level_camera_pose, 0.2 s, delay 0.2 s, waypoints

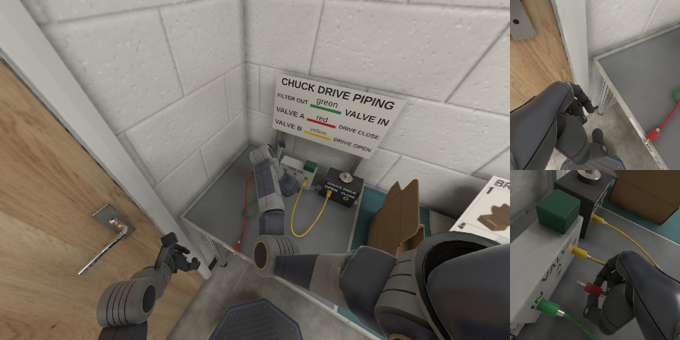R 138 632 462, 4 95 32, 86 13 -49, 3, tips 19 34 106, 18 58 108, 6 45 62, -10 43 56, -22 42 50. L -184 582 173, 54 81 24, 73 -30 -61, 15, tips 17 -26 106, 17 -68 107, 6 -43 74, -10 -40 66, -22 -39 59. Base. Camera 675, 0 74 67, 100 0 0
R535658366504595532586513451003t500500500i500500500m500500500r500500500l500500500 L454646293554581524573470439015t500500500i500500500m500500500r500500500l500500500 B500500500

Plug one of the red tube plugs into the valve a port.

R536659367504595532586513451000t500507497i502490494r500500499l501499501 L454645293553581525574471440016l500500499
